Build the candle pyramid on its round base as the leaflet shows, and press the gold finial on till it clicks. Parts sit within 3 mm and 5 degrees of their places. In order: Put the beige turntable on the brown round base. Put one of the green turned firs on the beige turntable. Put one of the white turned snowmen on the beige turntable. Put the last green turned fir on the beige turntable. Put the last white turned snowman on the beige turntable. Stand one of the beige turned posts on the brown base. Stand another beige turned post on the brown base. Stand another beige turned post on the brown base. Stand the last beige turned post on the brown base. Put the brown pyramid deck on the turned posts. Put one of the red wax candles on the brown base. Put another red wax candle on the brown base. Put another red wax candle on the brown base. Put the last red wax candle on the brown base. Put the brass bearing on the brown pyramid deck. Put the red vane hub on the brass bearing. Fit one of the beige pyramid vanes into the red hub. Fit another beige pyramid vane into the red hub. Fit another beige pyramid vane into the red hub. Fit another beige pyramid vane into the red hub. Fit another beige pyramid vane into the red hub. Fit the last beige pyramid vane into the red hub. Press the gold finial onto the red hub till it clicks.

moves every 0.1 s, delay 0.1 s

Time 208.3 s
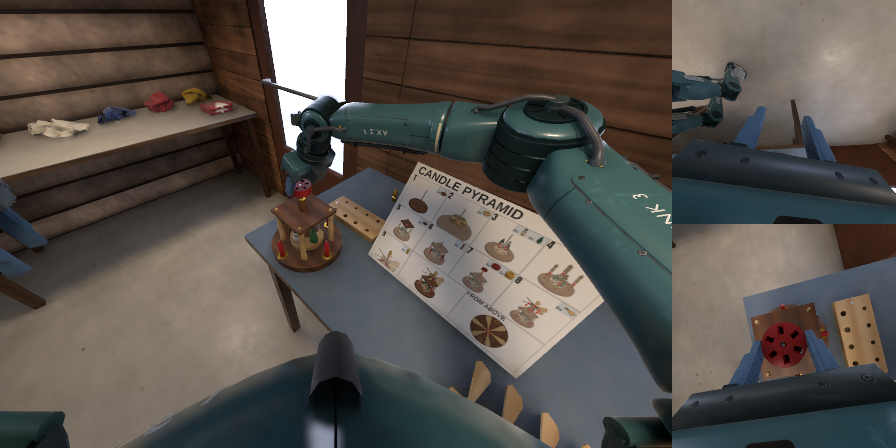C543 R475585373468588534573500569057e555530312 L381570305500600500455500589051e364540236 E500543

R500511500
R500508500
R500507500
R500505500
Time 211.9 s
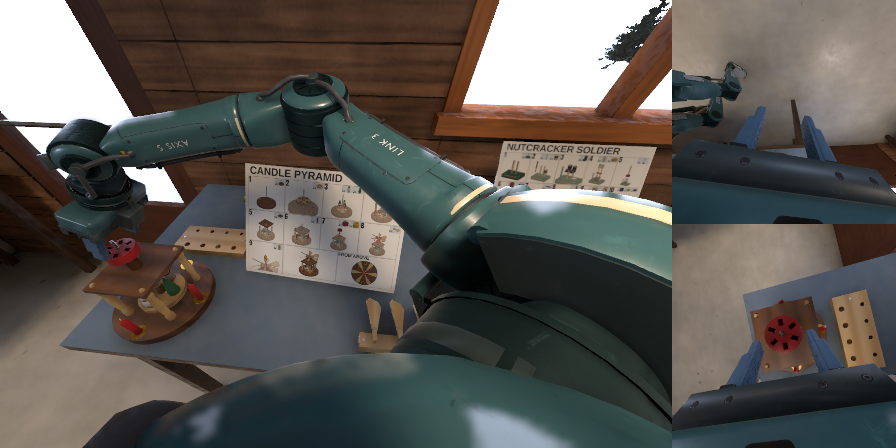C543 R395577324453588505512501599053e495525333 L360570212500600500408500539051e392540148 E460543

R541468515495500501500
R548478520495500501500
R551487523494501500500
R554493524493501500500e555501518
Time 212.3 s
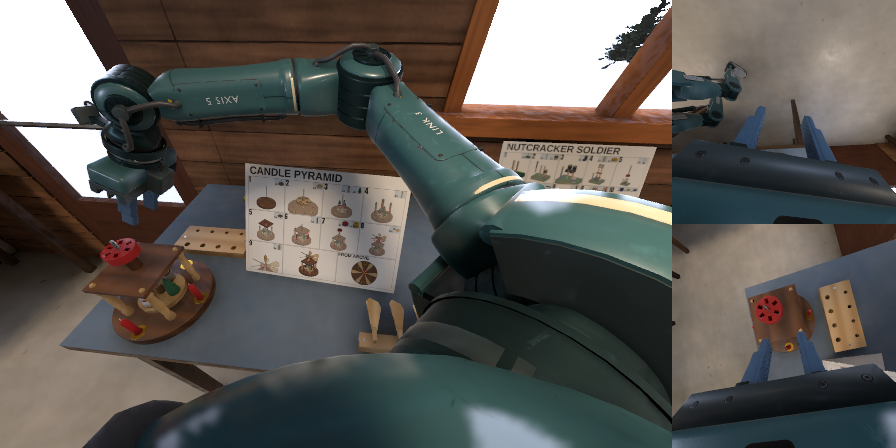C543 R414567331451587499513508599036e515522342 L360570212500600500408500539051e392540148 E460543

R554496525492501501500
R553498524492501501500
R553498524492501501500
R554497525492501501500
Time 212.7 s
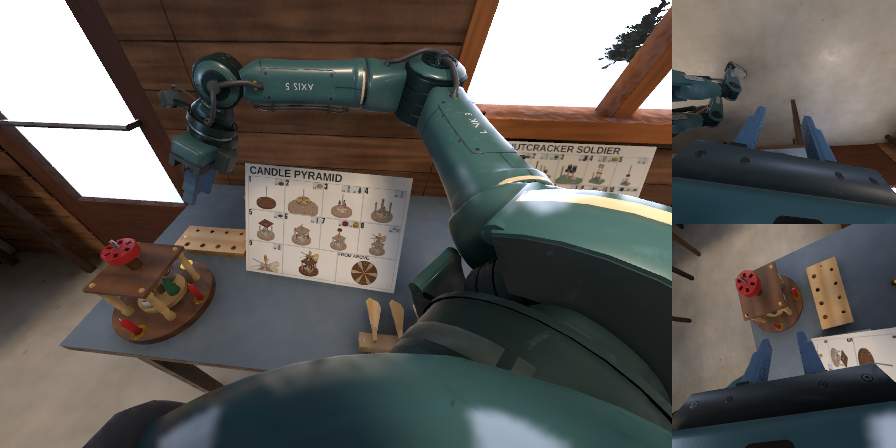C543 R436565342449586490514519597036e539525347 L360570212500600500408500539051e392540148 E460543

R554497525492501501500
R553498524491501501500
R553498525491501501500
R554497525492501502500
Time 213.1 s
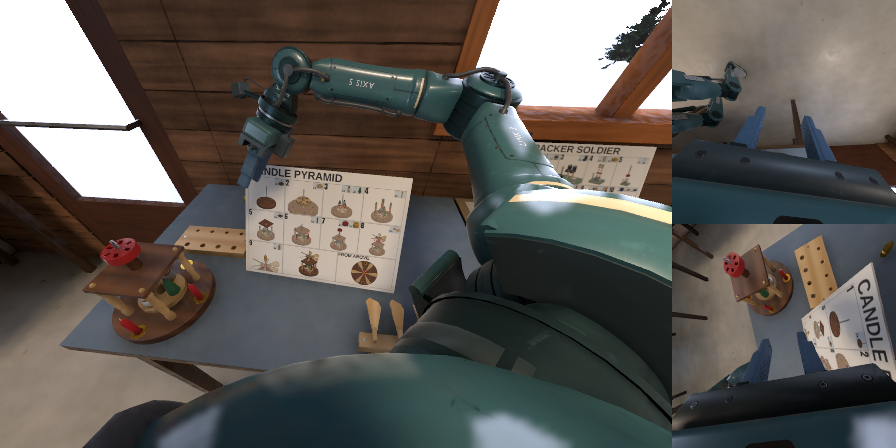C543 R459564352447583481515531594036e560531345 L360570212500600500408500539051e392540148 E460543

R553497524492501502500e539508487
R553496524492501501500e533506487
R552496525493500501500e528505487
R553497525493500501500
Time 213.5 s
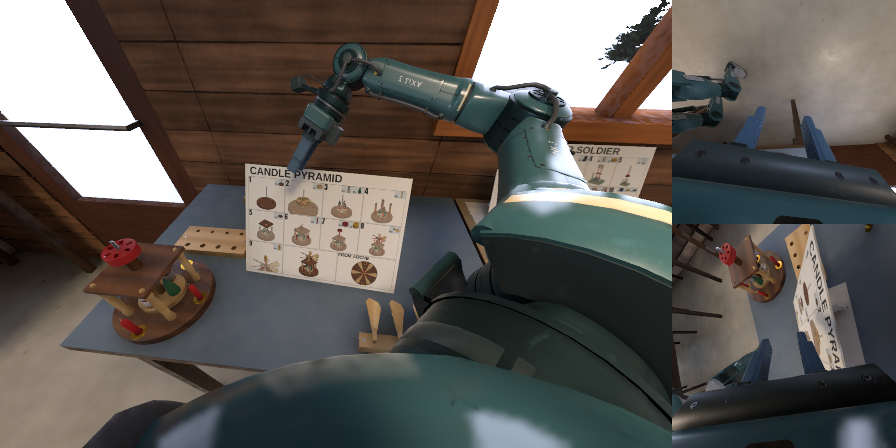C543 R481562362444578473515542590036e575534339 L360570212500600500408500539051e392540148 E460543

R553497525494501501500
R550499523495501501500
R546502521496500500500
R533507515498500500500
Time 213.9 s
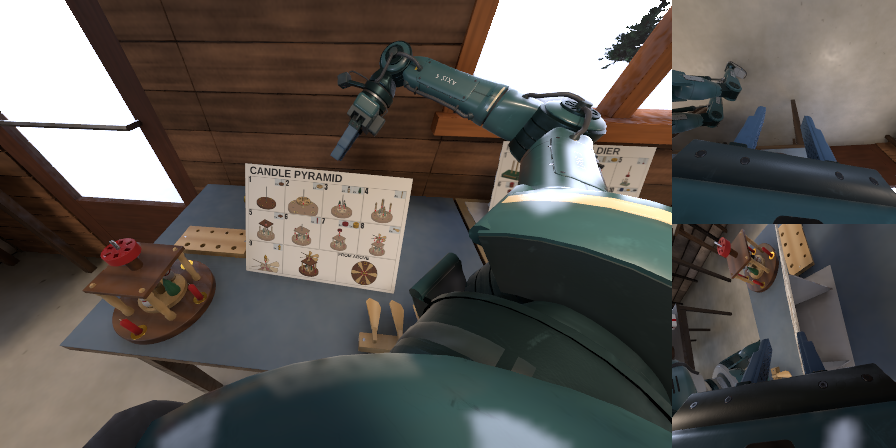C543 R503562372443575467515549586036e583537335 L360570212500600500408500539051e392540148 E460543

R520513508499500500500
R506516501
R495514497
R493508497
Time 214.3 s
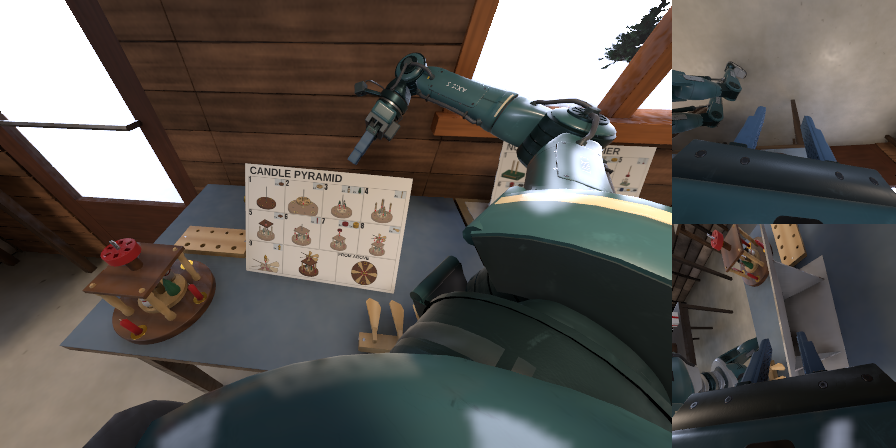C543 R507567374442575466515550585036e585538334 L360570212500600500408500539051e392540148 E460543

R497503498
hold
hold
R497503497
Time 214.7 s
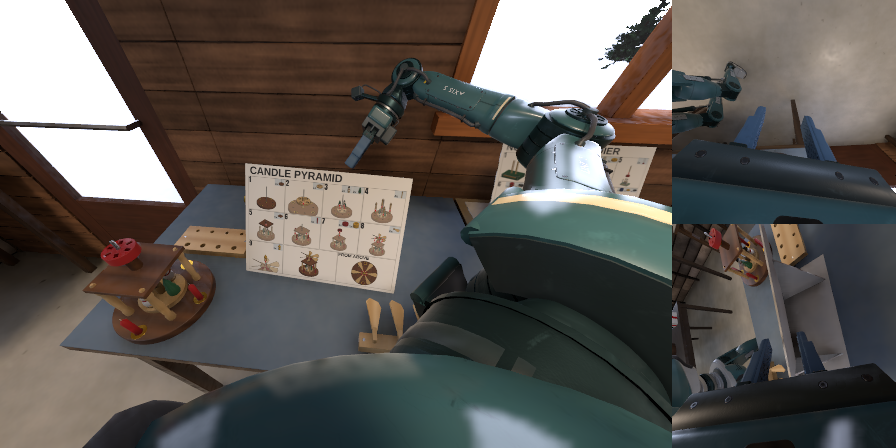C543 R506568373443575467515550586036e585538334 L360570212500600500408500539051e392540148 E460543

R494507494
R491512493
R490514493
R490513494
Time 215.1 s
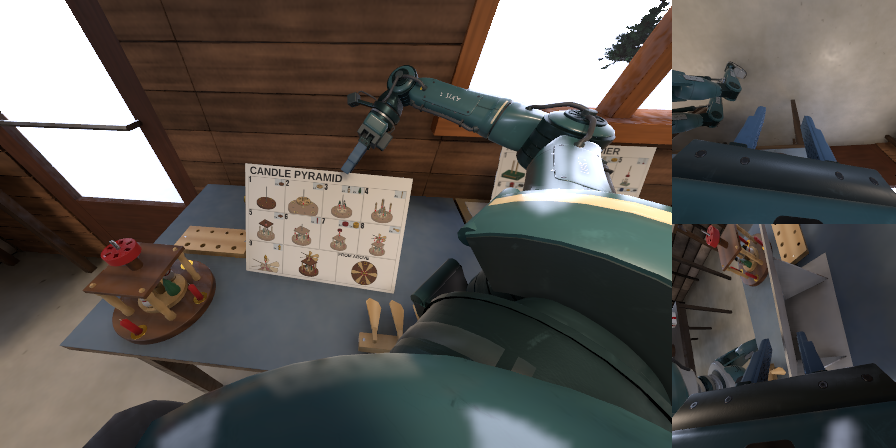C543 R503572371443575467515550586036e585539334 L360570212500600500408500539051e392540148 E460543

R491511495
R495507497
hold
hold
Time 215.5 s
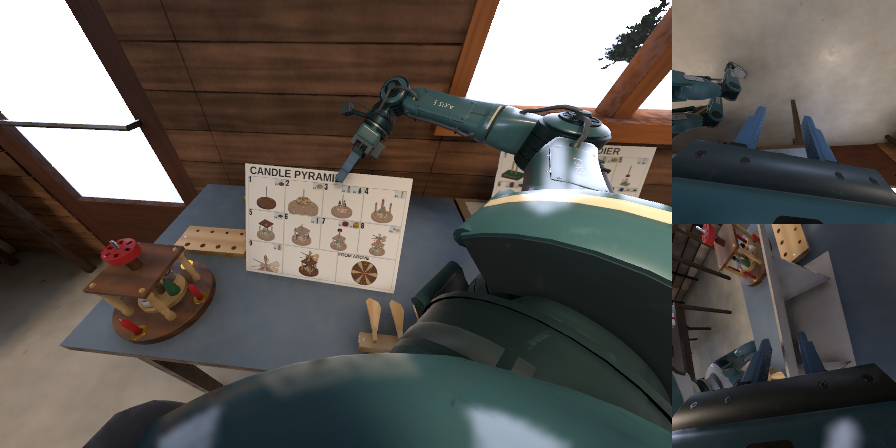C543 R500576369443575467515550586036e585539334 L360570212500600500408500539051e392540148 E460543

R500499500500500500464
hold
hold
hold
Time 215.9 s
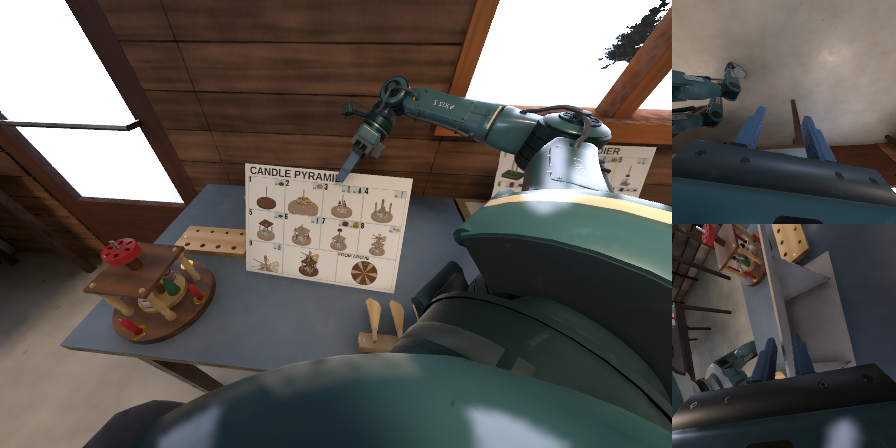C543 R500576369443575467515550586012e585539334 L360570212500600500408500539051e392540148 E460543

hold
hold
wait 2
R507499502
R515499504
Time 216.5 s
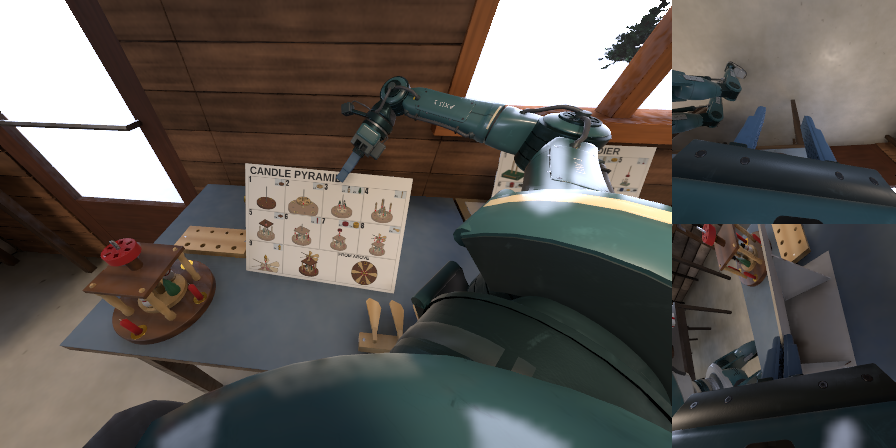C543 R501575369443575466515550585003e585539334 L360570212500600500408500539051e392540148 E460543

R524498506
R529499507
R531499509
R532499509
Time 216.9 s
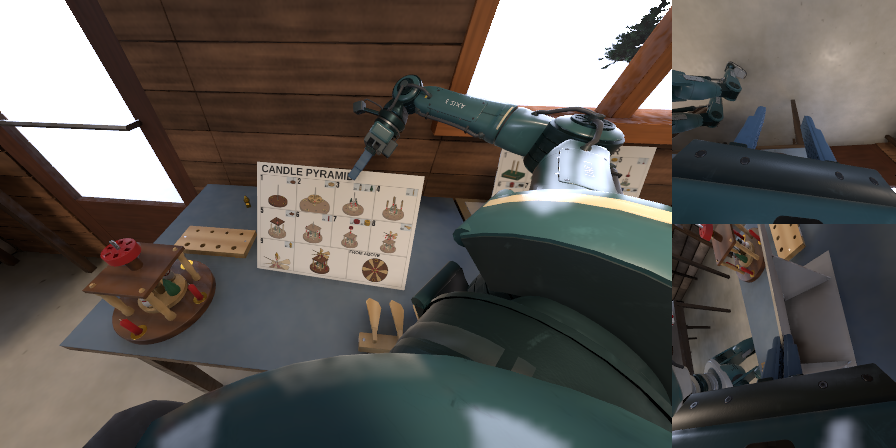C543 R511575372443575467515550586003e589540331 L360570212500600500408500539051e392540148 E460543

R533499509
R533499508
R532499508
R532499509
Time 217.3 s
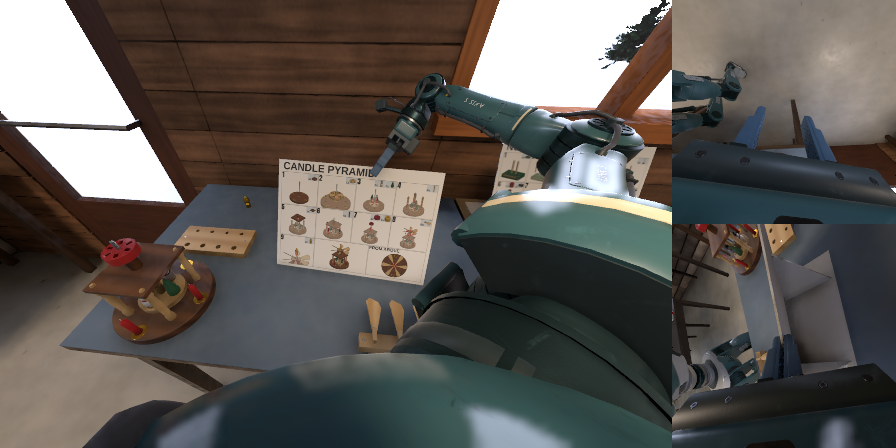C543 R525575376443575467515549586003e592540328 L360570212500600500408500539051e392540148 E460543

R530499508
R527500507
R521500505
R515501504
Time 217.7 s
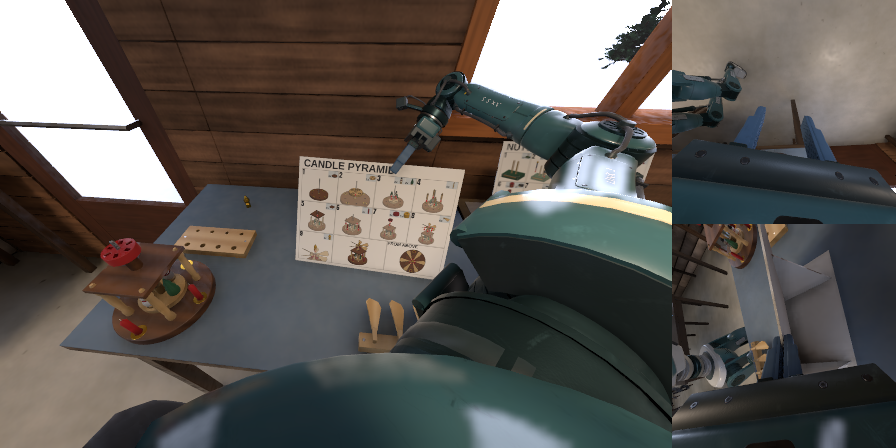C543 R537575379443575467515549586003e593540326 L360570212500600500408500539051e392540148 E460543

R507501502
hold
R500500500500500500500
hold
R500500500500500500527
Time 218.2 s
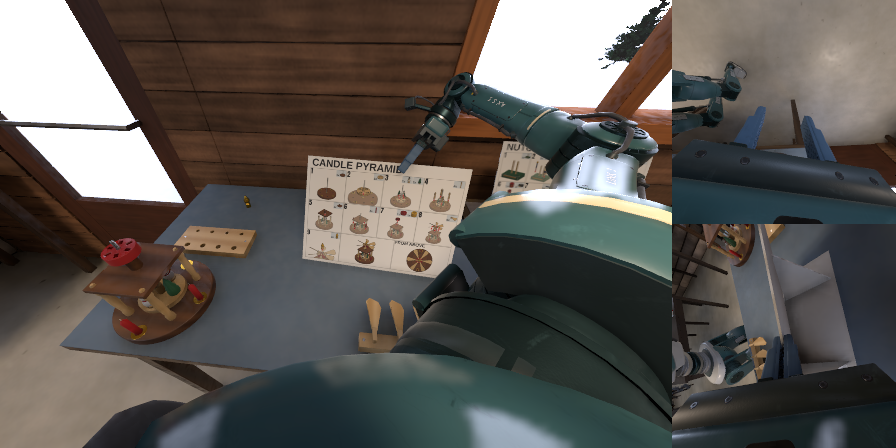C543 R540576380442575467515550586003e593540327 L360570212500600500408500539051e392540148 E460543

hold
hold
hold
hold
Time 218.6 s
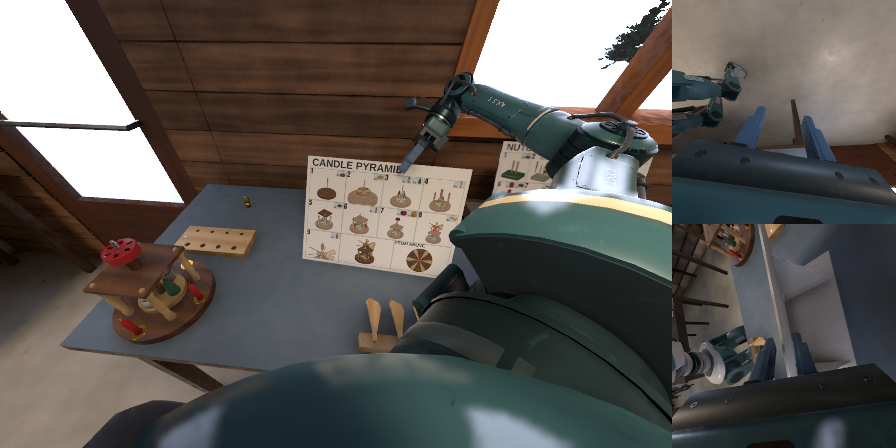C543 R540576380442575467515550586030e593540327 L360570212500600500408500539051e392540148 E460543

hold
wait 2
R506491504
R512481507500500500505
R514473508
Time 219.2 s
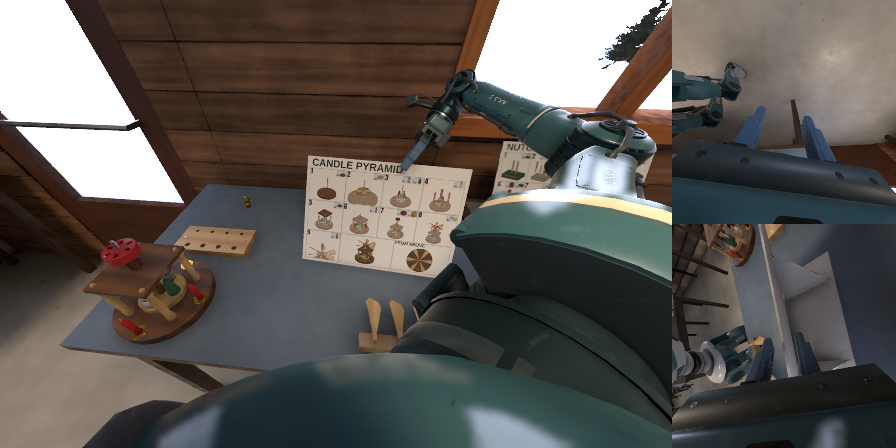C543 R542572382442575467515550586035e593540327 L360570212500600500408500539051e392540148 E460543

R511470506
R504471503
R499477500
R498487499
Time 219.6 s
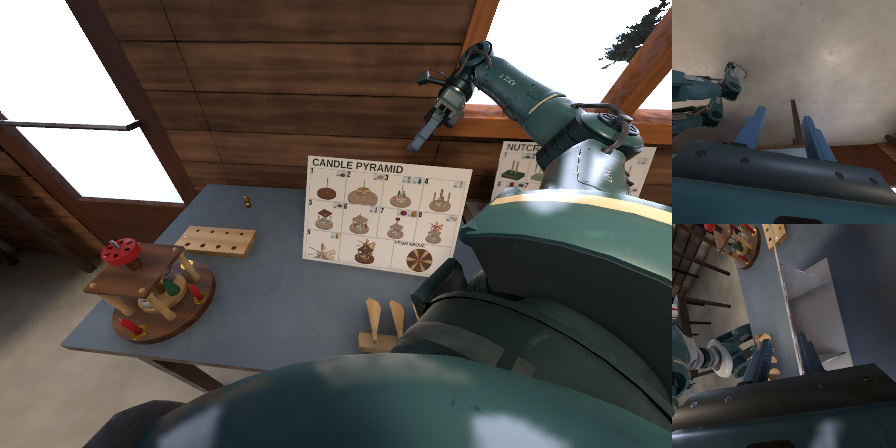C543 R545560383442575467515549586035e590538330 L360570212500600500408500539051e392540148 E460543

hold
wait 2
B501501499
B501504496
B503507492
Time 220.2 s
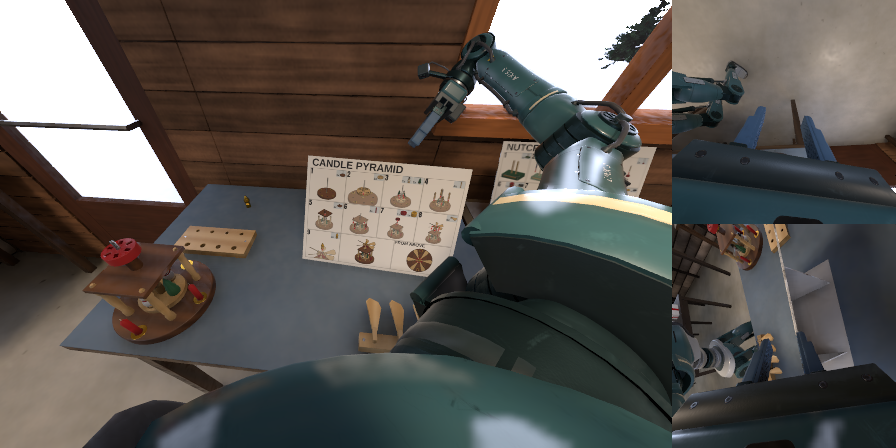C543 R545559383442575467515550586035e590538329 L360570212500600500408500539051e391540148 E460543

B504510487
B506514482
B507518478
B508521474
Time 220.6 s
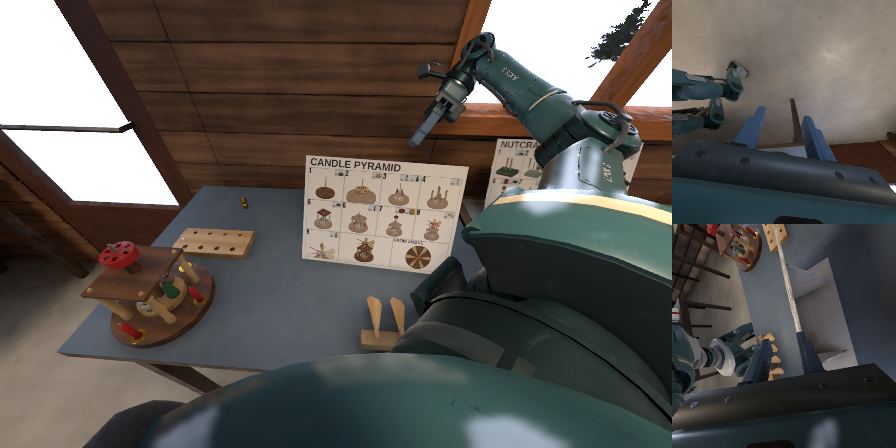C543 R545559383442575467515550586035e589538329 L360570212500600500408500539051e390540148 E460543

R499499500 B509524470
B511526467
B512529464
B513531460
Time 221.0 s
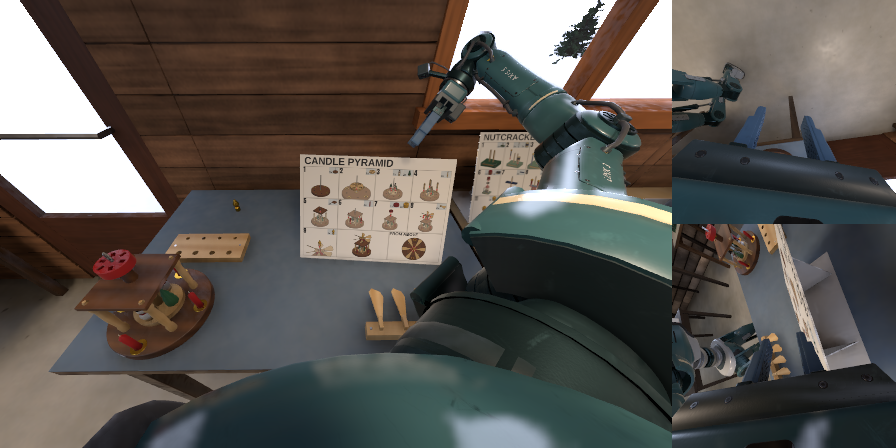C543 R545559383442575467515550586035e589538328 L360570212500600500408500539051e389540149 E460543

B514533458
B515536455
B516537454
B516538452
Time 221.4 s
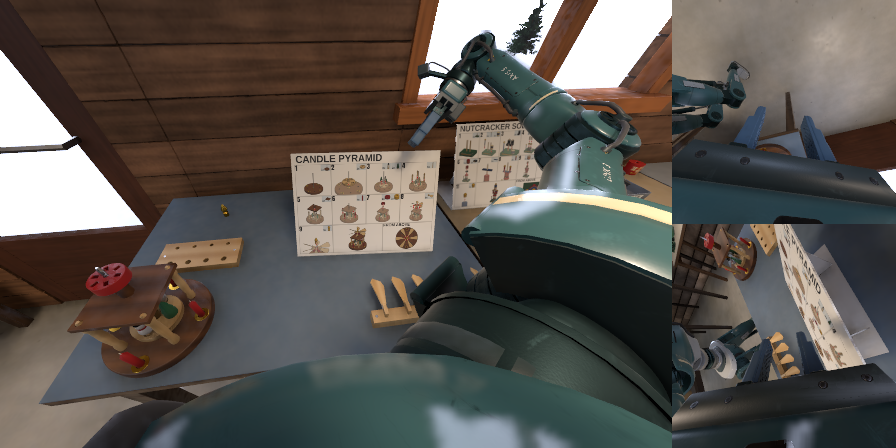C543 R545559383442575467515550586035e589538328 L360570212500600500408500539051e388540149 E460543

B517538451
B517539450
B517539451
B516539451
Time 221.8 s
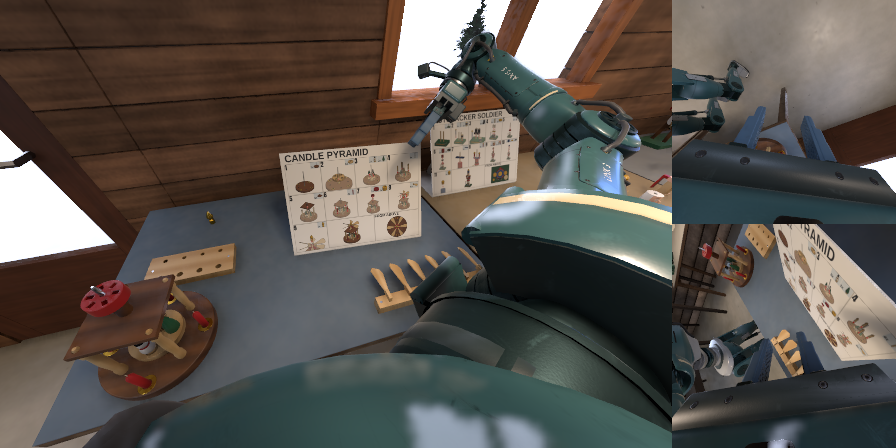C543 R545559383442575467515550586035e589538328 L360570212500600500408500539051e388540149 E460543

B516539451
B516538452
B516536454
B516535455
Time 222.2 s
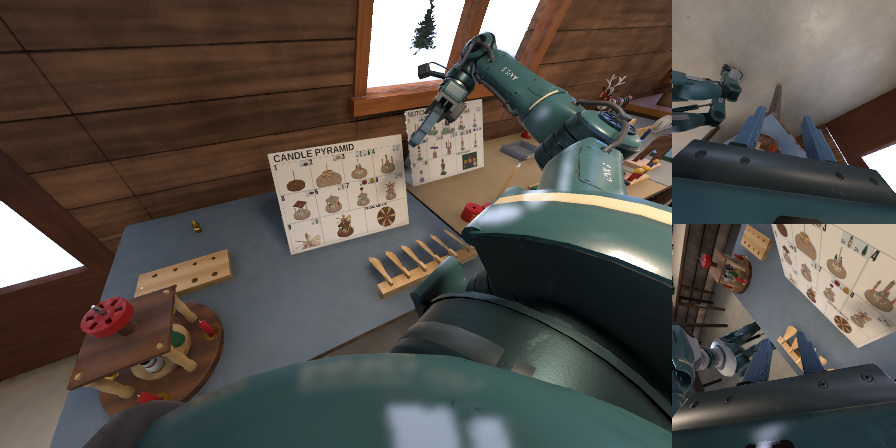C543 R545559383442575467515549586035e590538328 L360570212500600500408500539051e388540149 E460543

B514533458
B513532460
B512529463
B511526467
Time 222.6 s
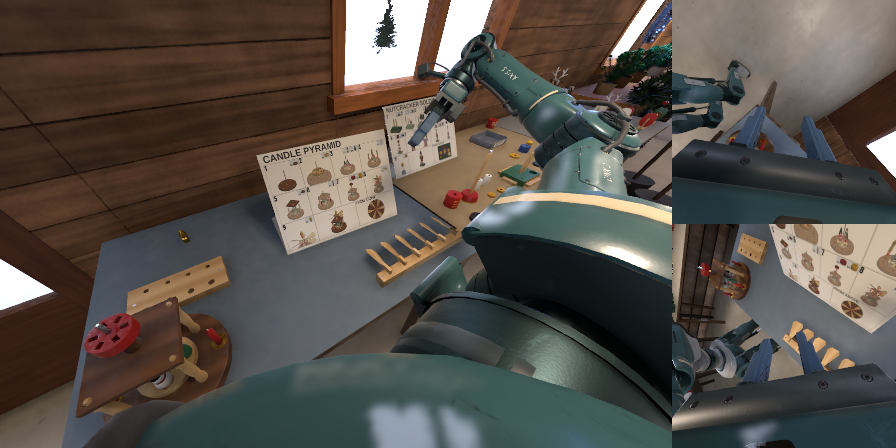C543 R545559383442575467515549586035e590538328 L360570212500600500408500539051e389540149 E460543

B509523471
B508521474
B507517478
B506514482
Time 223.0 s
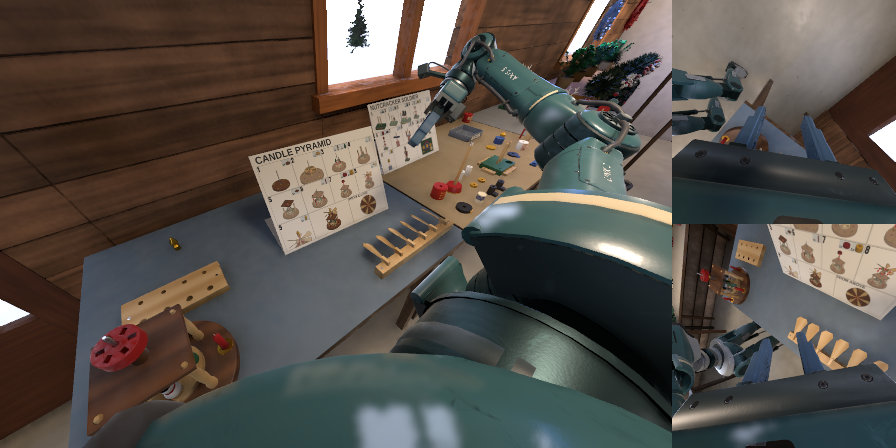C543 R545559383442575467515549586035e590538329 L360570212500600500408500539051e390540148 E460543

B504510487
B502507492
hold
hold
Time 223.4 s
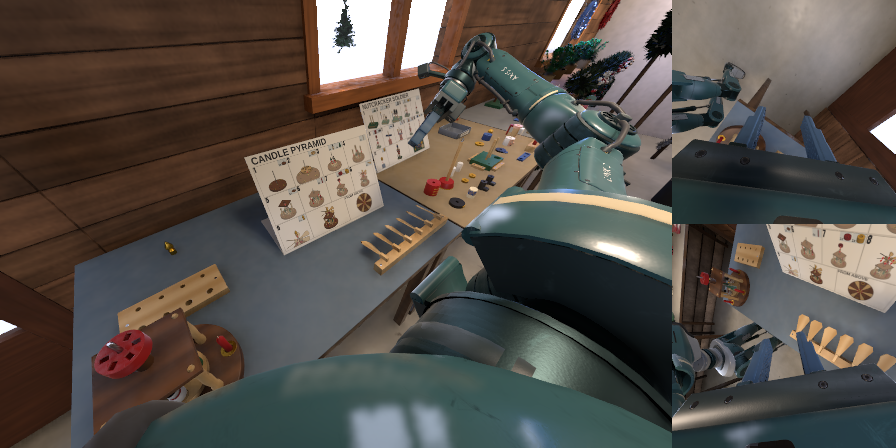C543 R545559383443575467515549586035e590538330 L360570212500600500408500539051e392540148 E460543

hold
hold
hold
E501500
E515500
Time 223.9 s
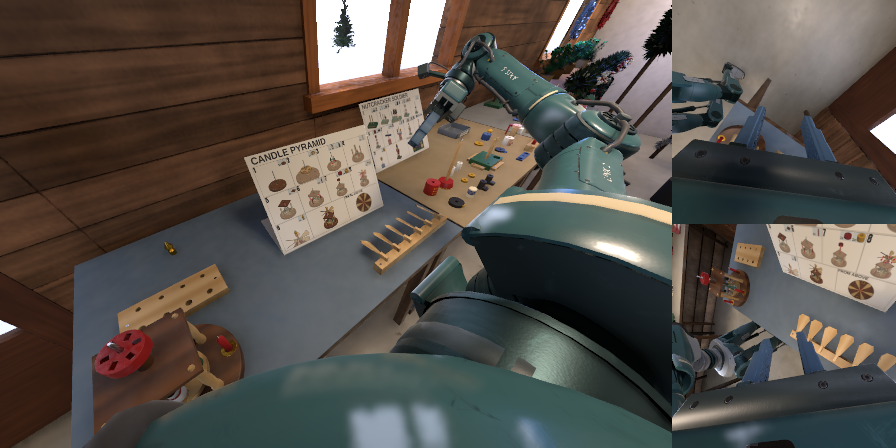C543 R545559383443575467515550586035e590538330 L360570212500600500408500539051e392540148 E460543

E540500
E566500
E576500
E564500
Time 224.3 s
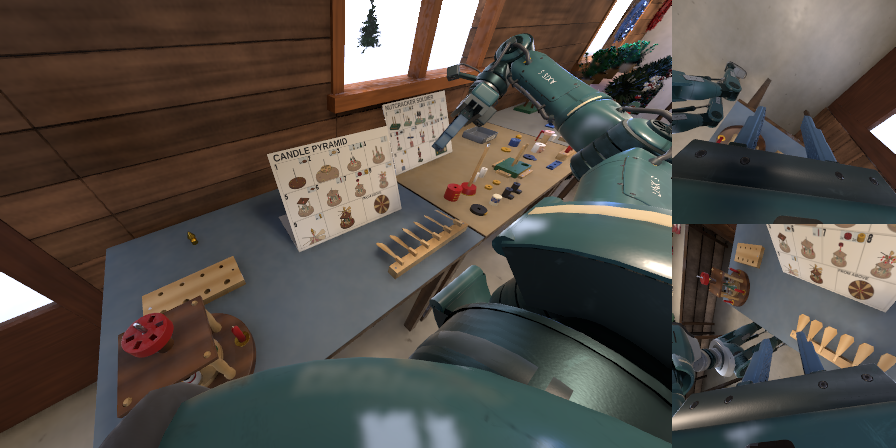C543 R570559373438575477529550582035e605538313 L359570236500600500416500554051e379540167 E470543

hold
hold
hold
hold
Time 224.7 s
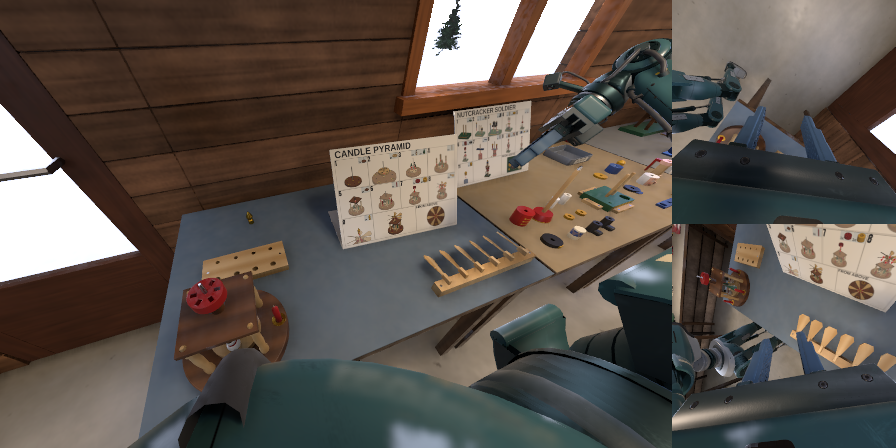C543 R594559358435575488543550575035e618538293 L363570260500600500427500568051e370540189 E480543

hold
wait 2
R497507496500496499488
R493515491501490498500
R490522487502482496500
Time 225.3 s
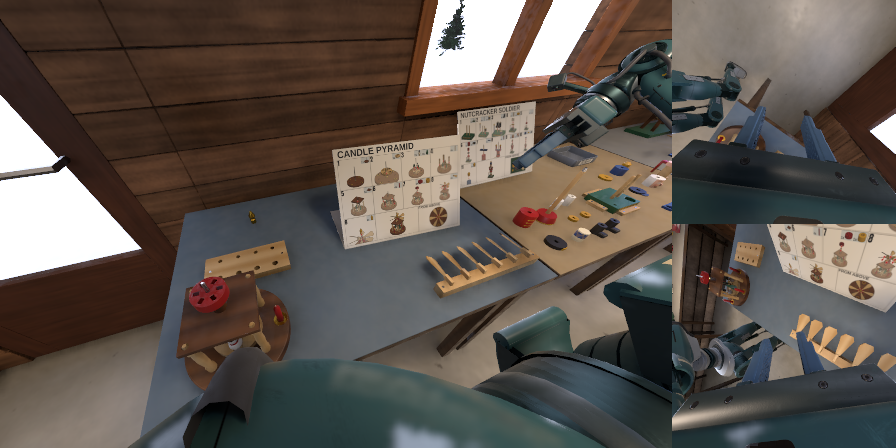C543 R593561357436575486541549577031e619539292 L363570261500600500427500568051e370540189 E480543

R488526484503475494500
R488528483504469493500
R490527484505467493500
R492526485506465493500
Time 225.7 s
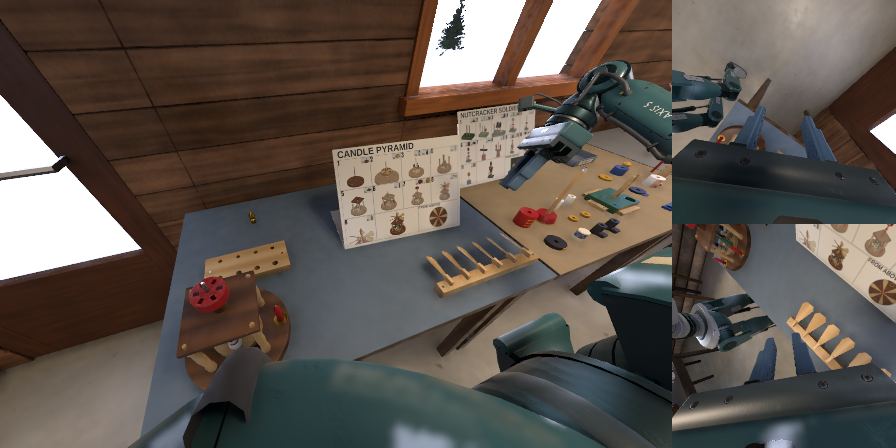C543 R589572350452582469513542590023e618540293 L363570261500600500427500568051e370540189 E480543

R493524486507464494500
R493523488508464496500
R492523489509463496500
R492522490509464497500
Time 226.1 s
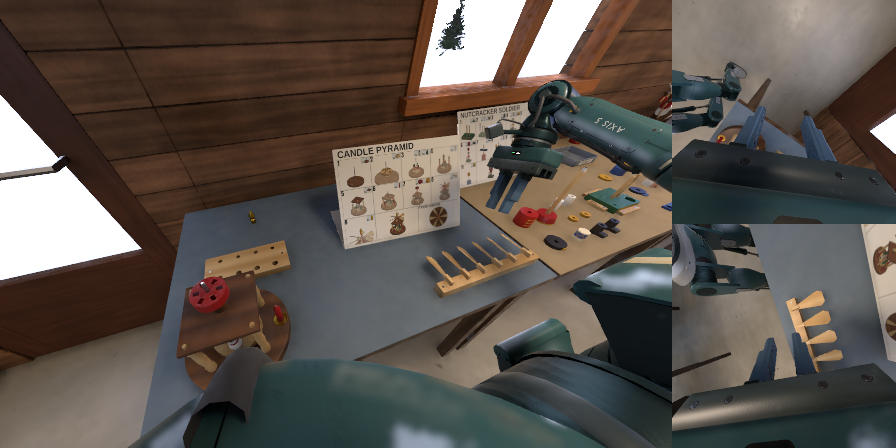C543 R585582345478589460467532589023e617541294 L363570261500600500427500568051e370540189 E480543

R493521491509464499500
R493521491509463500500
R491522492510463501500
R490522492510464503500
